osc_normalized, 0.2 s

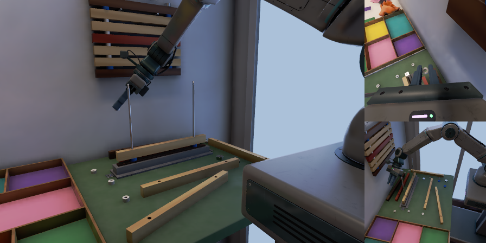R 706 290 199, 19 64 -74, 96 -28 0, 16. Base. Camera -103 461 315, 87 -45 -21, -46 -89 -1

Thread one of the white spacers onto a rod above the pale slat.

[-0.157, -0.049, 0.234, -0.008, 0.007, 0.054, 0.80, 0.000, 0.000, 0.000]
